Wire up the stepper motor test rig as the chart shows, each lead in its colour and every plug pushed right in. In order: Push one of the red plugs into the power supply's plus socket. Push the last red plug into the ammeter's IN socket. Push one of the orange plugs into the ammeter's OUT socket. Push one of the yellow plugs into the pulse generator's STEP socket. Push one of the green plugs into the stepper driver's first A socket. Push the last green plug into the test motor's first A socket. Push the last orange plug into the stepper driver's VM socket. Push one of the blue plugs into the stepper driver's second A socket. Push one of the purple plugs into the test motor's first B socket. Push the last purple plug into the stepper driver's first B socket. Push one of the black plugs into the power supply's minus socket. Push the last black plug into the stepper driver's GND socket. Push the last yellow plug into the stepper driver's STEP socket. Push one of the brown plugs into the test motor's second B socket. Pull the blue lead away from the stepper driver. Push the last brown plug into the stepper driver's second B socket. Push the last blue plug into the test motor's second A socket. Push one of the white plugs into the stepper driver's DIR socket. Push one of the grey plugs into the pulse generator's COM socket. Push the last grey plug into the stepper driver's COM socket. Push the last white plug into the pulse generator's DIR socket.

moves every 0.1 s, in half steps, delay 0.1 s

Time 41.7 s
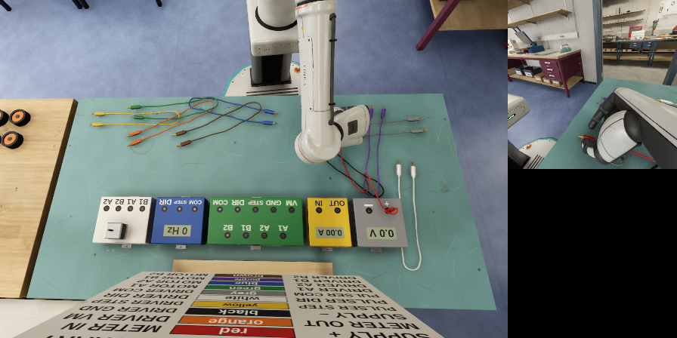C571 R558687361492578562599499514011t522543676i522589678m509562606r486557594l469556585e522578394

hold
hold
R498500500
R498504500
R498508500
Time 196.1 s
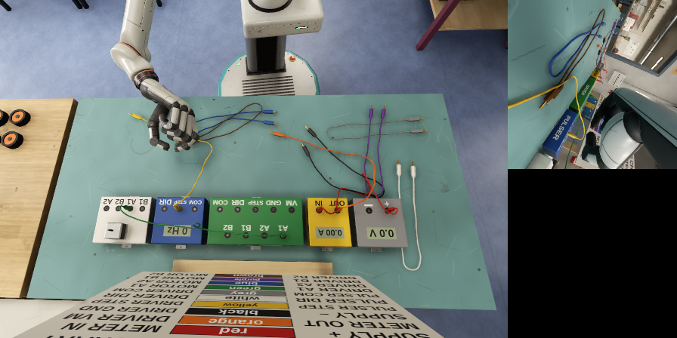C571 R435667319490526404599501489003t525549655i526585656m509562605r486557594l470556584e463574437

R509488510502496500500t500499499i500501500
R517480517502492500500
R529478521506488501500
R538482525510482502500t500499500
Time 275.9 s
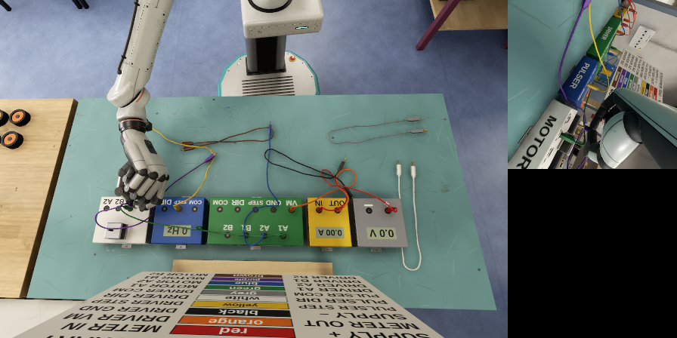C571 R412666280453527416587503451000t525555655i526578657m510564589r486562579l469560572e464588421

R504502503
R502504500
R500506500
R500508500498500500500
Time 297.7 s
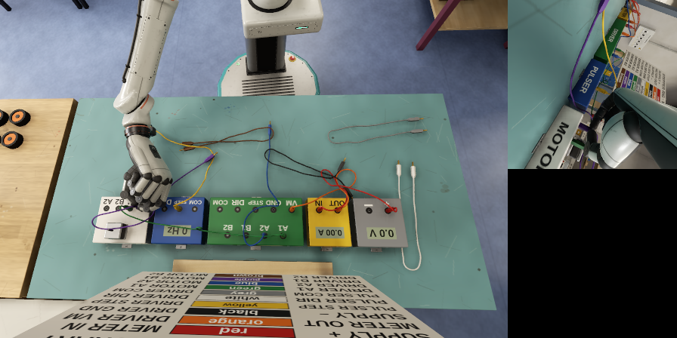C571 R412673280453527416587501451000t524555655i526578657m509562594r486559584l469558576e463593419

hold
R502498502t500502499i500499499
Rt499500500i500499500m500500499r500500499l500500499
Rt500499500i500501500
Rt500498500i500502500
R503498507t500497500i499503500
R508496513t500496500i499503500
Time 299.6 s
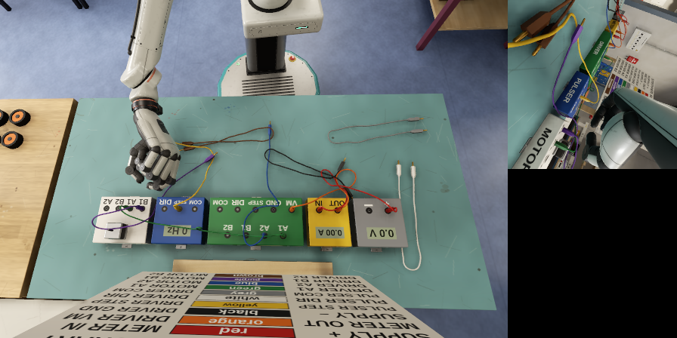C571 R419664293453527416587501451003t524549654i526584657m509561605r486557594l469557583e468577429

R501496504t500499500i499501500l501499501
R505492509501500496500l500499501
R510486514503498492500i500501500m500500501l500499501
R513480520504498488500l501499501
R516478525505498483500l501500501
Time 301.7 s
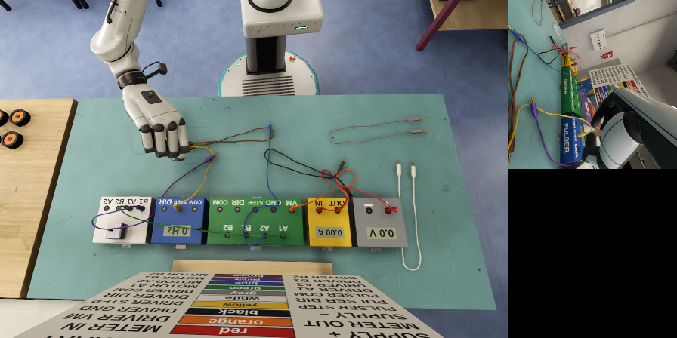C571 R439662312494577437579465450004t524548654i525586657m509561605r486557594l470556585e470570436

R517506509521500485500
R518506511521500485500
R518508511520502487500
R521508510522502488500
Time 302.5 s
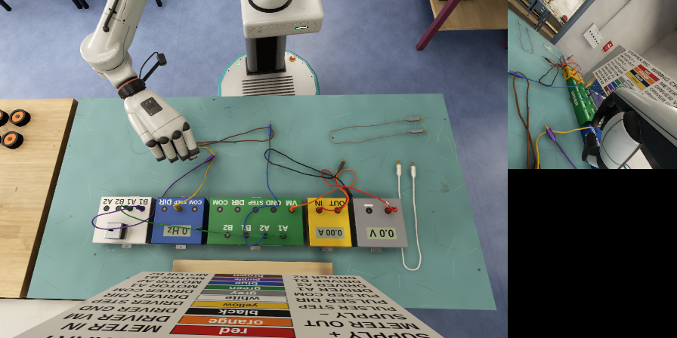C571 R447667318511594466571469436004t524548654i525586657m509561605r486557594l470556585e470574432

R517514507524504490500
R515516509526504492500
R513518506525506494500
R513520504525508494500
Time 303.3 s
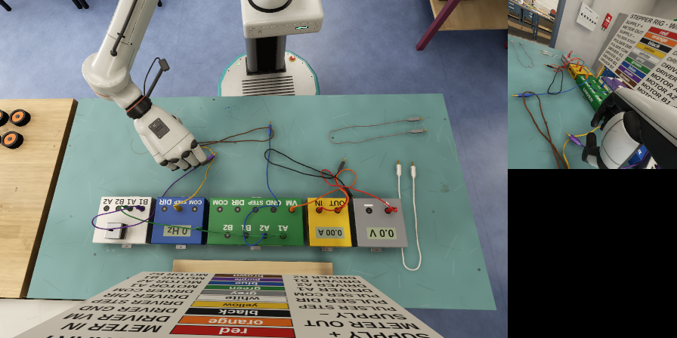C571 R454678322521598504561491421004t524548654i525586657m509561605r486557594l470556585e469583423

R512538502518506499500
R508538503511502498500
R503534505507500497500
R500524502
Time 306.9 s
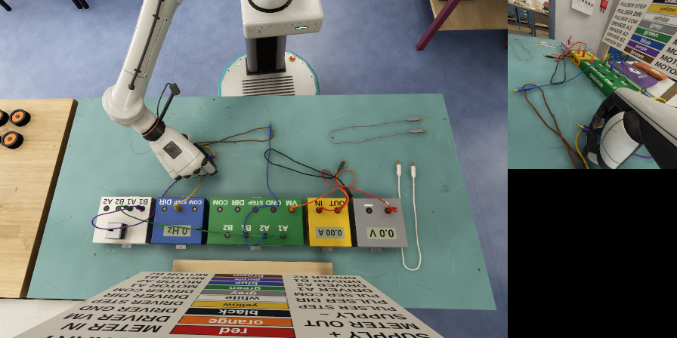C571 R456694323523596517558500419000t524553655i526578657m509562593r486558583l470558575e467592417

Rm500501499r499502498
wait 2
R502490502t501506497i501494497m500501499r500501499
R502484502t501507497l500500499
R502482502m500501498r500501498l500501499
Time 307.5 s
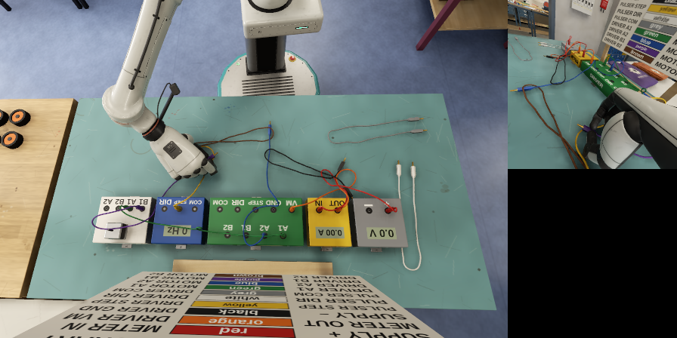C571 R456693323524596517558500419000t524553655i526578657m509564591r486560581l469559574e468591417

R502484502r500501498
R502484502
R500484500
R500488500
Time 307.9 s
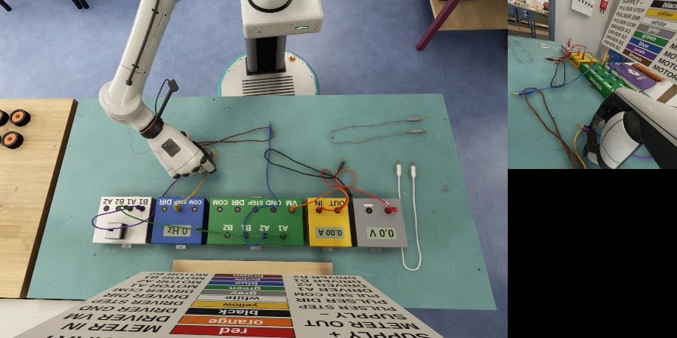C571 R456690323523596517558500419000t524553655i526578657m509564589r486561580l469560573e468590418

hold
R502498502
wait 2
R501500496t501506497l501500499
R501502492i501495497
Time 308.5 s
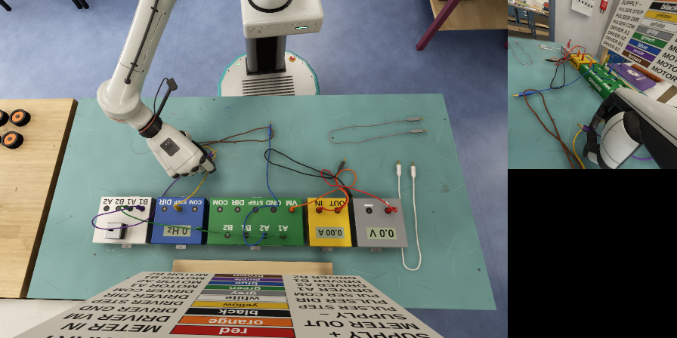C571 R456689322523596517558500419000t524553655i526578657m509564589r486561580l469560572e468591417

R500506486t501505498
R501510482t500505498
R501514484i500495498l500500501
R502514490
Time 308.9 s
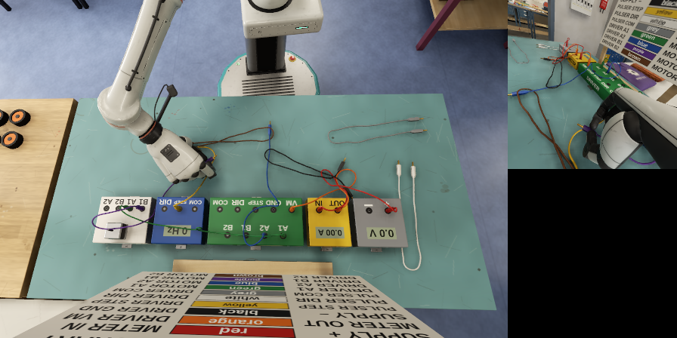C571 R456692319524596517558500419000t524553655i526578657m509564589r486561579l469560572e467595415

R501510494m500499501r500500501
R501508496l501499501
Rt500502498i500499498m500500503r500499502l501498503
Rt500498499i499504499m500500506r500496505l500499505
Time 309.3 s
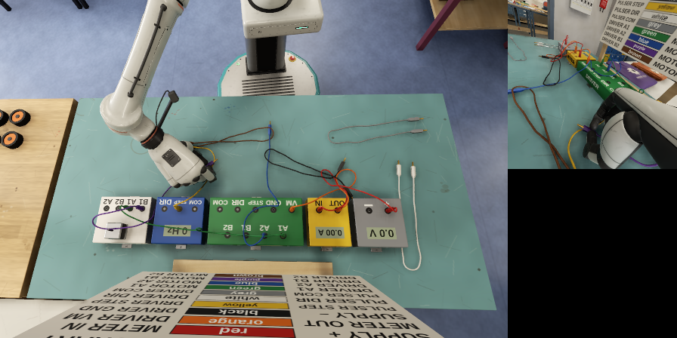C571 R456694317524596517558500419000t524553655i526578657m509563591r486560581l469558574e467597414

Rt500494500i499508500m499499513r500498507l501498506
Rt500494500i499508500r500499506l502496506
Ri499504500r500500504l501498505
Ri500501500m500500503r500500503l500500505
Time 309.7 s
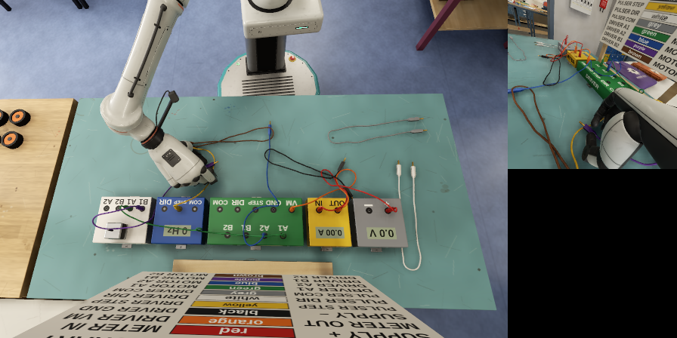C571 R456694317524596517558500419006t524547654i525587657m509562603r486558589l470555581e467597414

Rm500500502r500500503l500500502
Rm500500502r500500503l501500502
Rr500500503
R499496504
R499492504t500501500i500499500
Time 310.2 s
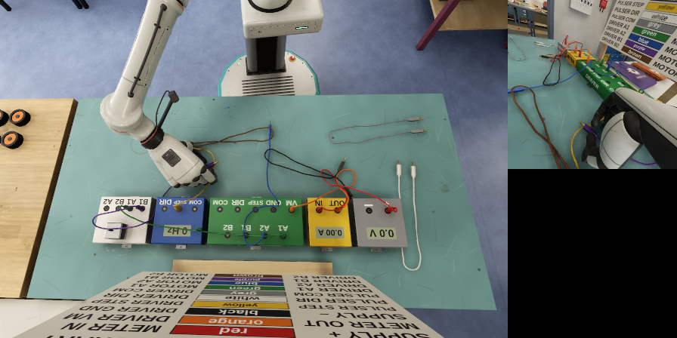C571 R456694317523596517558500419006t524547654i525587657m509562605r486557593l470555585e467597414

R500490502
R502490500
R502490502
hold
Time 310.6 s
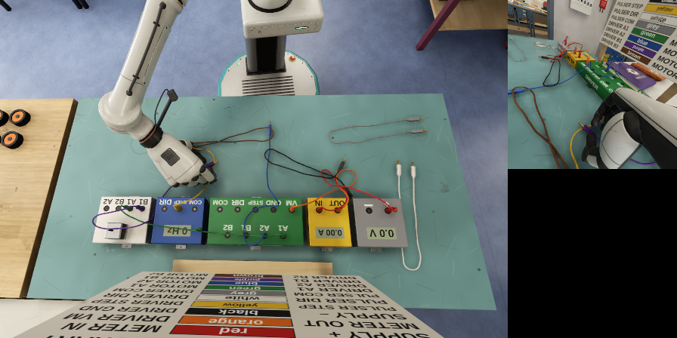C571 R456693317523596517558500419005t524548654i525586657m509562605r486557593l470555585e467596414

R502496502
hold
hold
R502496502500504500500
R501494504500508500500
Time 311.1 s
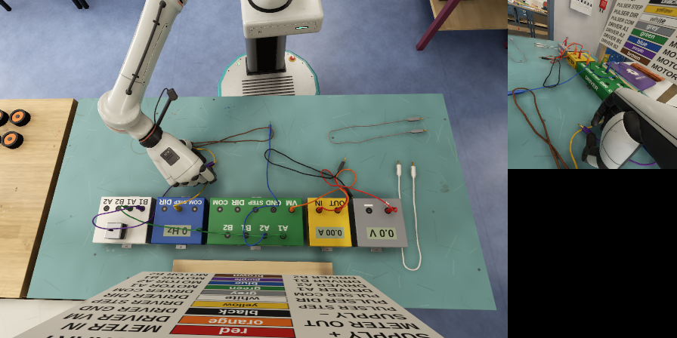C571 R456692317524596517558500418005t524548654i525586657m509562605r486558593l470555585e467596415

R499492504500512500500
R499494504500516500500
R501496504500520500500
R501498504500520500500
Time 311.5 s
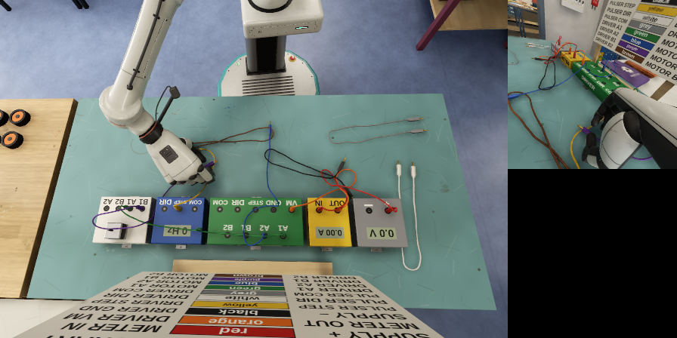C571 R456691318526596515549500413005t524548654i525586657m509562605r486558593l470555585e468590417

R501500504500522502500
R499502504498522502500
R501502504498520502500
R501502504500520502500
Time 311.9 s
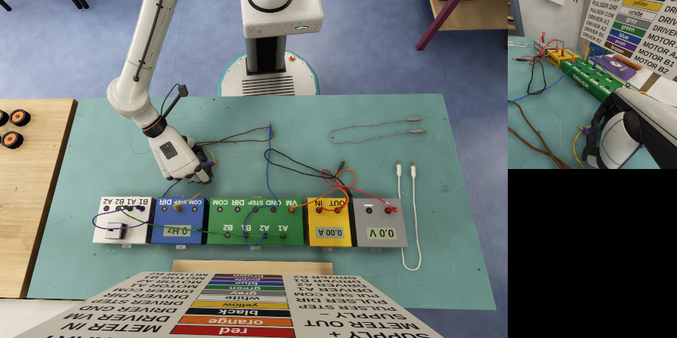C571 R456692318528596510534500406005t524548654i525586657m509562605r486558593l470555585e470584421

R502502502500518500500
R502504502500514500500
R501508504500508502500
R502512502
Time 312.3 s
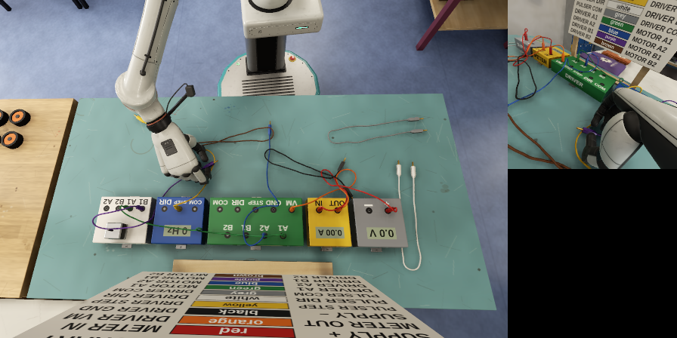C571 R456693318529596507522500402005t524548654i525586657m509562605r486558593l470555585e472581422

R502510502
hold
Ri500499500
Rt500502500i500497500
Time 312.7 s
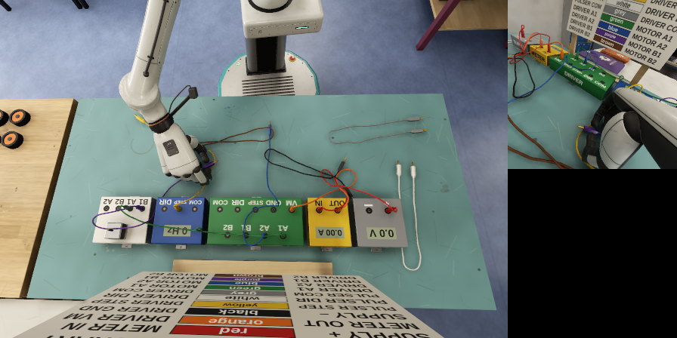C571 R456695318528596506521500402005t524548654i525586657m509562605r486558593l470555585e472582422

Rt500504500i500495500
Rt500504500i500495500
Rt500504500i500494499
Rt500503500i501494499
Rt500503500
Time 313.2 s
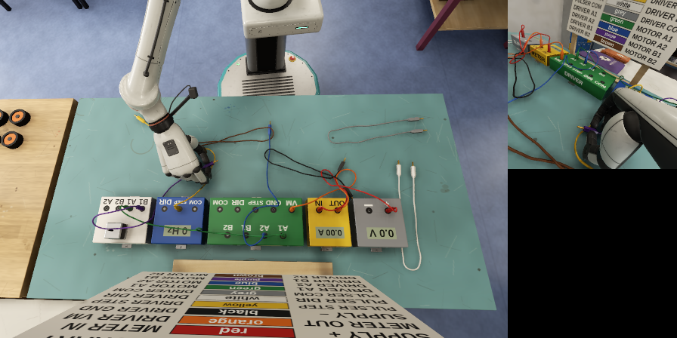C571 R456695318528596506521500402000t524552655i526581657m509562605r486558593l470555585e472582422

Rt500500499i500498499l500500499
Rt501503498i501496498m500500496r500500496l500500497
Rl501500496
Rm500500495r500500496l501501496
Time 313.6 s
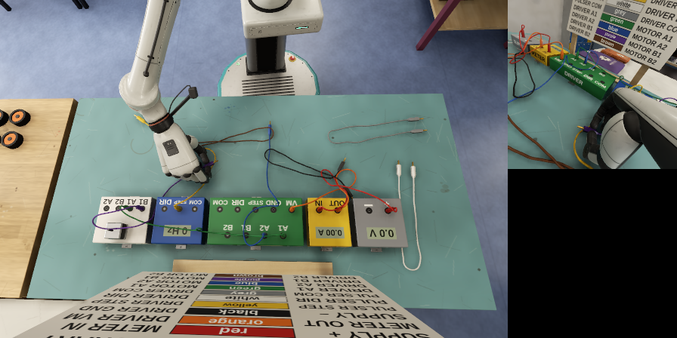C571 R456695318528596506521500402000t524553654i526579656m509562603r486557591l470555583e472582422

Rm500500495r500500496l501501496
Rr500500496l500501496
Rm500500496r500501496
Rm500500496r500501496l500501497
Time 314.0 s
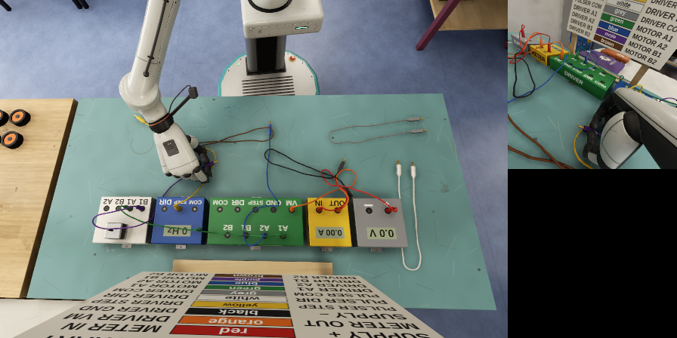C571 R456695318528596506521500402000t525553654i527579656m509562597r486557586l470557578e472582422

hold
R500496502m500501497r499502498l500501498
R500490502m500501499l500501500
R500484502t500503499m500501500r499501501l500500501
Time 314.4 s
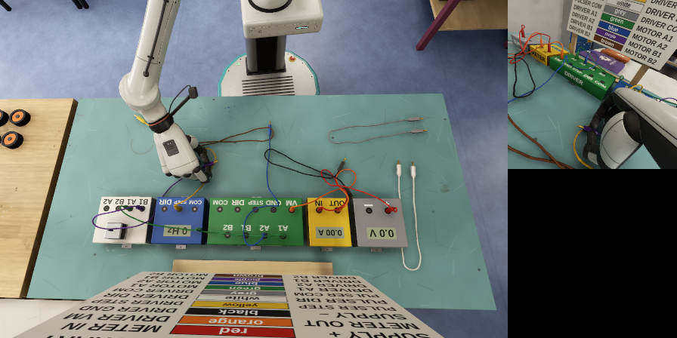C571 R456695318528596507521500402000t525553654i527578656m509563593r486559583l470558575e472582422

R502480502t500504499i500496499r500500501
R502480502i500495498r500500499l501500499
R502478500t501505498m500500498r500501498
R502480500t501506498i501494497m500501497r500501497l500501498
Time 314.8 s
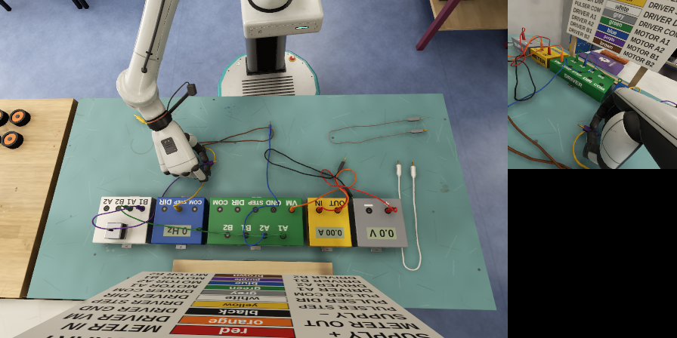C571 R456691318528596506521500402000t524553654i526578657m509563593r486559583l470558575e472580423

R502486502l500501498
Rm500501498r500501498
hold
hold
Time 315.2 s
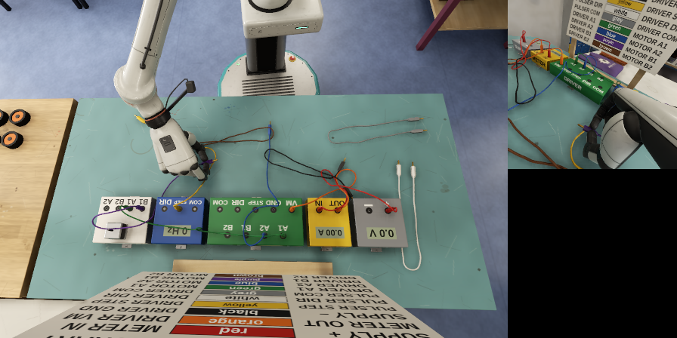C571 R456689318528596506521500402000t525554655i526578657m509564590r486561580l469559573e473579424

R500486502498500500500t501509495i502491495
R500470502496498501500t501510495i502490495
R500454500491494505500t501511495
R503444496487490508500i502489494
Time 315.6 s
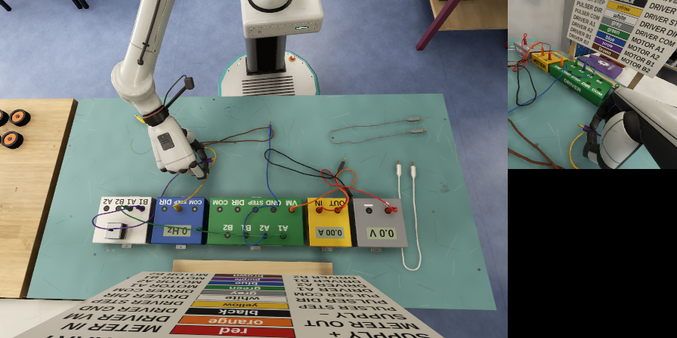C571 R456684318527596504523497403000t525554655i526578657m509564589r486561580l469559573e474577426

R505438495484486510500
R505438495482482511500
R503440496482482511500
R503442496482482511500
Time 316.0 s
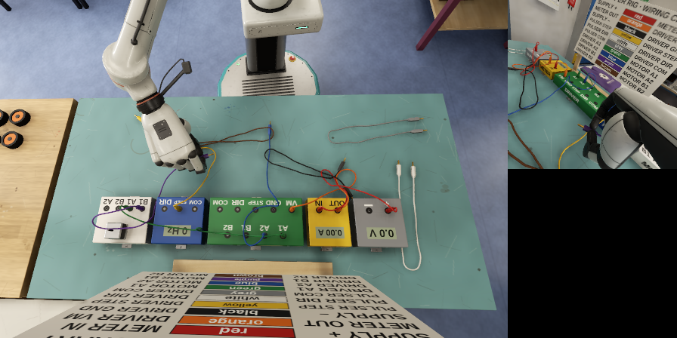C571 R456671316518598493536487408000t525554655i526578657m509564589r486561580l469559573e477571431

R501444494482482511500
R499448492482482511500
R499452492482482511500
R502452490482482511500
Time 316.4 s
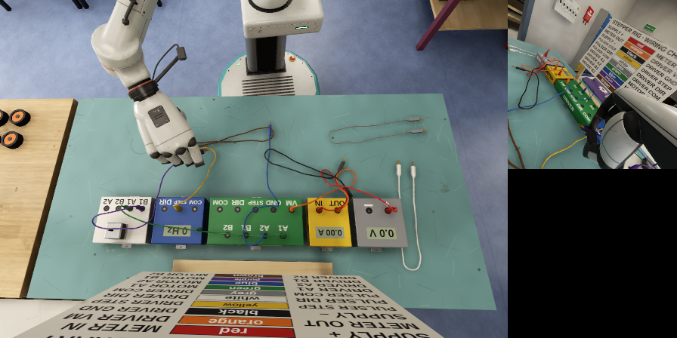C571 R455659313510598481550478416000t525554655i526578657m509564589r486561580l469559573e478568434

R501456492482482511500
R501460492482482513500
R501462492480482513500
R503462492480482513500
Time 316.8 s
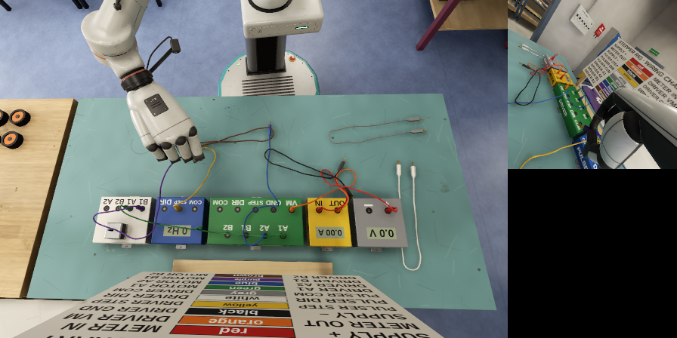C571 R455650310504595468563473428000t525554655i526578657m509564589r486561580l469559573e479566436

R504462490482484513500
R504464488482484513500
R504468487482484513500
R504468487480484513500
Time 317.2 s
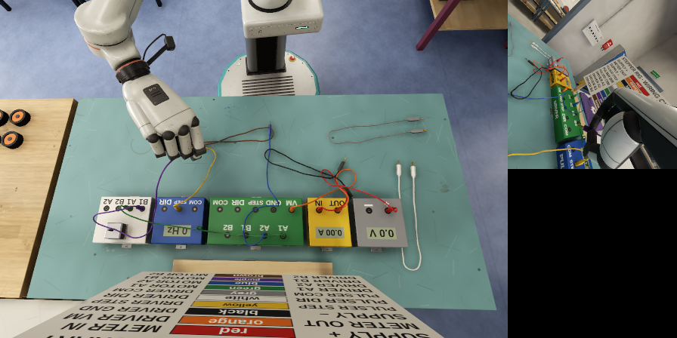C571 R455642306499589455575471440000t525554655i526578657m509564589r486561580l469559573e480565437

R505466485480484513500
R503468484482484513500
R501472482482484513500
R501474480480484513500
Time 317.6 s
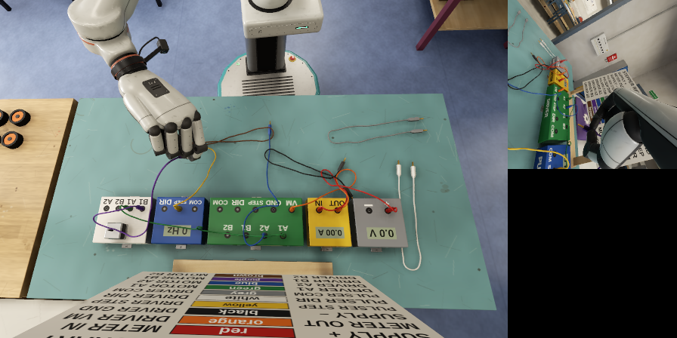C571 R455635301496581442584472455000t525554655i526578657m509564589r486561580l469559573e480566436

R504476478480484513500
R504478476480486513500
R507482473479484515500
R505484470479484515500
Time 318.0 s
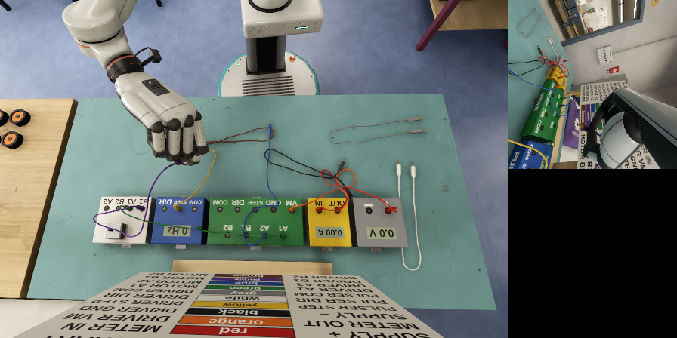C571 R456630295496571430592475470000t525554655i526578657m509564589r486561580l469559573e479568434

R505488468480486513500
R507490469478486512500
R510496467478486512500
R510500465478486512500
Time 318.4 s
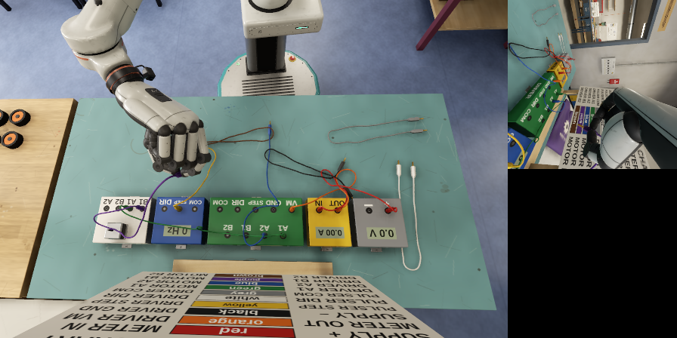C571 R458628286498558419597482484000t525554655i526578657m509564589r486561580l469559573e477572429

R514504466480486513500
R516506464479484515500
R518512463478484512500
R518522463478486512500
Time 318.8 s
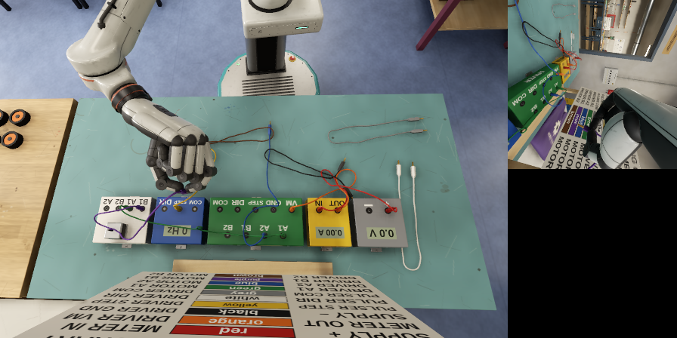C571 R461629277503545411600490498000t525554655i526578657m509564589r486561580l469559573e475580422

R522534465478486512500
R526542468478484510500
R528552468478484510500
R529558470478486510500
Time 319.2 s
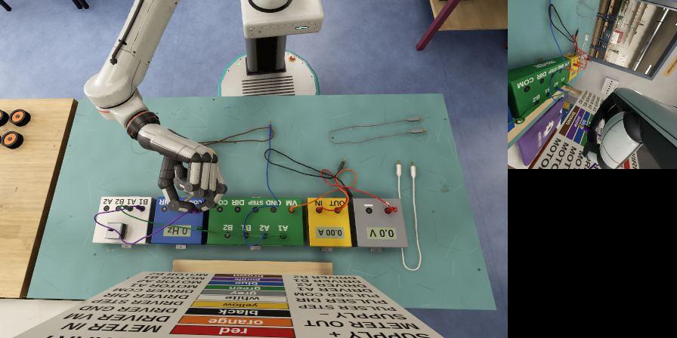C571 R467638268510530405599500511000t525554655i526578657m509564589r486561580l469559573e473590415

R533564473483488507500
R536566480489490504500
R537568488498492500500
R533566495503494496500
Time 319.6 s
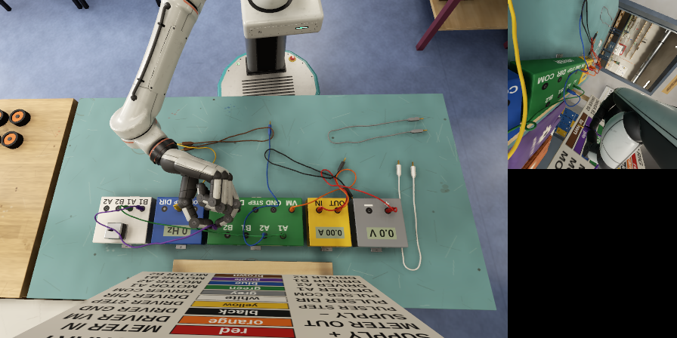C571 R475653263517523404598505519000t525554655i526578657m509564589r486561580l469559573e473602408

R526556500505496497500
R520548503506498499500
R513534504504500499500
R508524503504500499500
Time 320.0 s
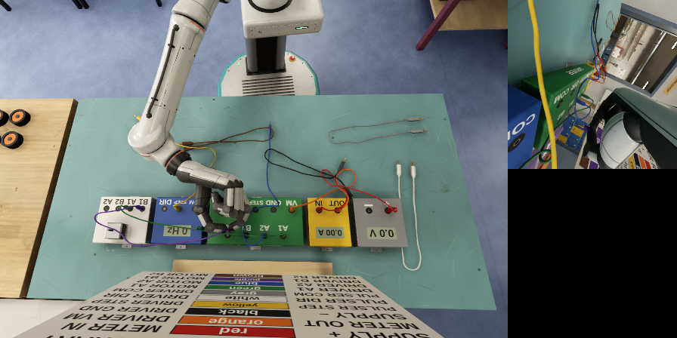C571 R479664263519526405598502520000t525554655i526578657m509564589r486561580l469559573e474607406

R504510503
hold
hold
hold
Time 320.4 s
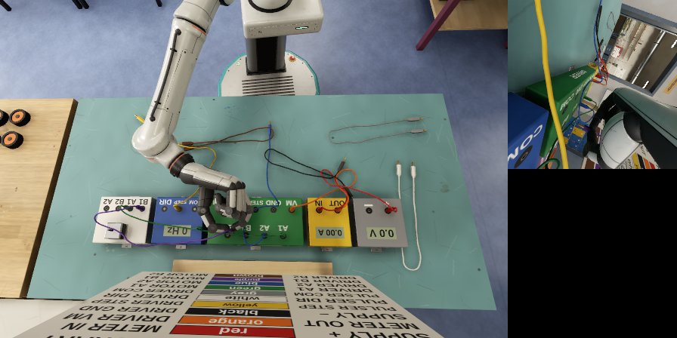C571 R480666263519527406598502521000t525554655i526578657m509564589r486561580l469559573e474607405

R502500502
R502504502
R502508502
R501510504
R506512503
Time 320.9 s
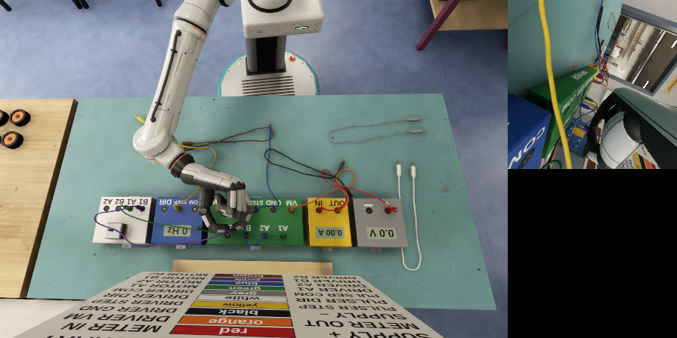C571 R480667263519527406598502521000t525554655i526578657m509564589r486561580l469559573e474608405

R508512503
R512512502
R512508500
R514506498
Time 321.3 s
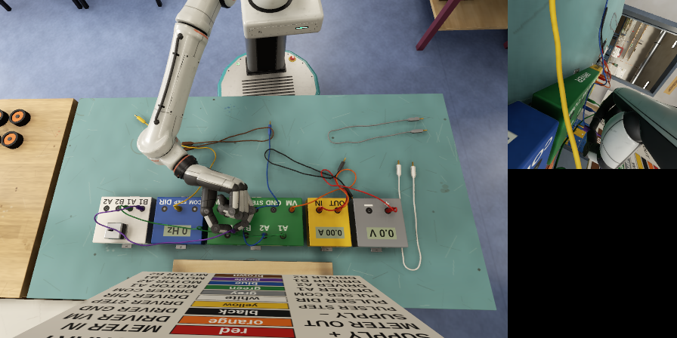C571 R482670263519527406598502521000t525554655i526578657m509564589r486561580l469559573e475609405

R514504500
R516504501
R516500499
R516500499
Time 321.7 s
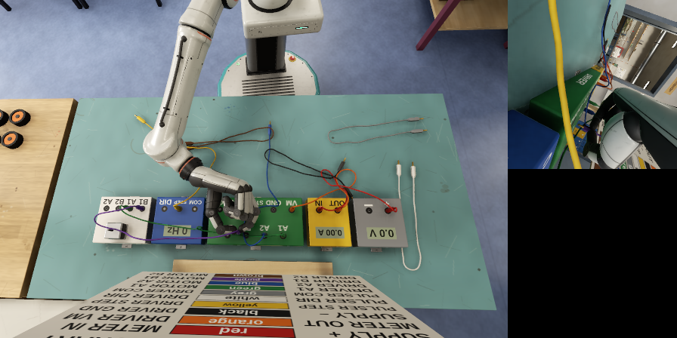C571 R485672263519527406598502521000t525554655i526578657m509564589r486561580l469559573e476609404

R514498498
R512500498
R510500500
R508502501
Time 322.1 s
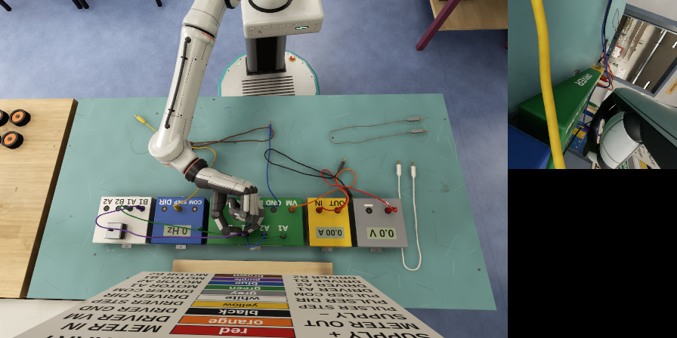C571 R488672262519527406598502521000t525554655i526578657m509564589r486561580l469559573e477609404

hold
R502500502
R502502502
R502504502
